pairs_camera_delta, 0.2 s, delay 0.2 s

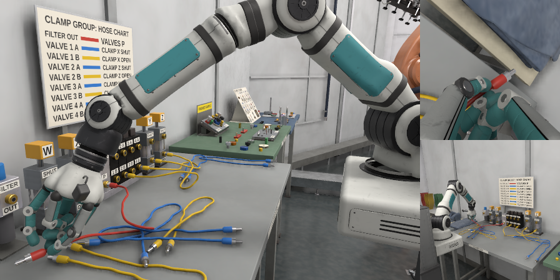R -286 186 570, -38 92 -13, -82 -27 51, 14, tips 0 -11 148, -20 7 93, 16 22 147, -6 6 148, 12 4 124. Base. Camera 393, 1 -98 -22

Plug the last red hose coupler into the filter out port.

position x=-11 y=-17 z=+13 rotation rx=+0.2 ry=+12.9 rz=+2.7 grip=-14 thumb thumb_x=+0 thumb_y=+6 thumb_z=-3 index index_x=+0 index_y=+0 index_z=+1 middle middle_x=+0 middle_y=+0 middle_z=+0 ring ring_x=+4 ring_y=-7 ring_z=-4 little little_x=+0 little_y=+0 little_z=+0 | base forward=+0 left=+0 turn_left=+0.0
